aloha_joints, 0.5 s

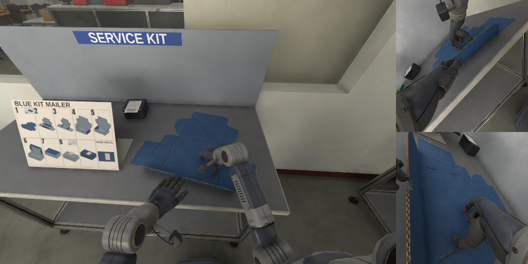R joints -4 18 -12 94 12 -75 -13, 506 -64 863, 1 0 -100, 87 49 1, 43, tips 14 8 119, 15 88 121, 6 44 74, -10 41 66, -22 39 60. L joints 16 -28 -30 132 -3 -66 -16, 322 84 885, 9 -4 -100, -92 37 -10, 29, tips 55 -104 74, 26 -143 97, 5 -153 100, -18 -145 97, -40 -122 86. Torso joints 611. Base. Camera 109 -4 1475, 71 -3 -70, -5 -100 0
[0.276, -0.496, -0.521, 2.309, -0.053, -1.146, -0.281, 0.30, 0.055, -0.104, 0.074, 0.026, -0.143, 0.097, 0.005, -0.153, 0.100, -0.018, -0.145, 0.097, -0.040, -0.122, 0.086, -0.061, 0.310, -0.207, 1.644, 0.206, -1.307, -0.223, 0.45, 0.014, 0.008, 0.119, 0.015, 0.088, 0.121, 0.006, 0.044, 0.074, -0.010, 0.041, 0.066, -0.022, 0.039, 0.060, 0.611, 0.000, 0.000, 0.000]

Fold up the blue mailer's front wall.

[0.280, -0.291, -0.449, 2.264, 0.161, -1.338, -0.421, 0.33, 0.055, -0.104, 0.074, 0.026, -0.143, 0.097, 0.006, -0.159, 0.094, -0.018, -0.145, 0.097, -0.040, -0.123, 0.085, -0.061, 0.296, -0.207, 1.623, 0.208, -1.284, -0.226, 0.40, 0.017, 0.011, 0.119, 0.015, 0.085, 0.122, 0.006, 0.043, 0.075, -0.010, 0.041, 0.066, -0.021, 0.040, 0.060, 0.610, 0.000, 0.000, 0.000]
